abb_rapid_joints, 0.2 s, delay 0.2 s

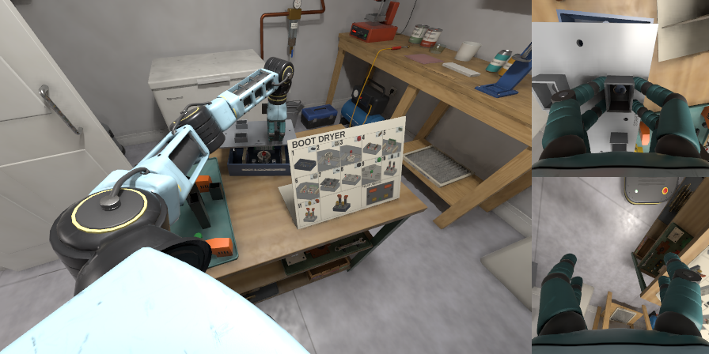R joints -11 131 25 120 -50 78 129, 382 -260 314, 0 0 -100, 0 100 0, 112, tips 19 -66 131, 19 66 131, -19 66 131, -19 -66 131. L joints 73 44 -54 52 -115 101 -133, 579 429 171, -2 0 -100, -70 -72 1, 28, tips 19 21 129, 19 -23 130, -19 -23 130, -19 21 130. Torso joints 707. Base. Head 42 48. Camera 113 54 605, 49 45 -75, 67 -74 0
T_ROB_R: MoveAbsJ [-10.6,131.3,25.1,120.0,-49.7,78.4,129.2], vmax, fine, tool0;
T_ROB_R: g_MoveTo 111.7;
T_ROB_R: Set_thumb [18.6,-65.8,131.2];
T_ROB_R: Set_index [18.6,65.7,131.2];
T_ROB_R: Set_middle [-18.6,65.7,131.2];
T_ROB_R: Set_ring [-18.6,-65.7,131.2];
T_ROB_L: MoveAbsJ [72.9,44.1,-53.8,51.8,-115.0,101.4,-132.7], vmax, fine, tool0;
T_ROB_L: g_MoveTo 27.7;
T_ROB_L: Set_thumb [18.6,21.0,129.2];
T_ROB_L: Set_index [18.6,-22.8,130.2];
T_ROB_L: Set_middle [-18.6,-23.1,130.1];
T_ROB_L: Set_ring [-18.6,21.0,129.9];
Set_torso [707.2];
Set_base [0.0,0.0,0.0];
Set_head [42.1,48.1];

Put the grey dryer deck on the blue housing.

T_ROB_R: MoveAbsJ [-10.5,131.1,25.0,120.1,-49.7,78.5,129.2], vmax, fine, tool0;
T_ROB_L: MoveAbsJ [72.4,37.2,-56.5,41.3,-117.2,94.0,-138.7], vmax, fine, tool0;
T_ROB_L: g_MoveTo 13.1;
T_ROB_L: Set_thumb [18.6,-3.9,118.2];
T_ROB_L: Set_index [18.6,19.1,105.2];
T_ROB_L: Set_middle [-18.6,16.8,107.2];
T_ROB_L: Set_ring [-18.6,-17.9,106.0];
Set_base [0.1,-0.1,0.0];
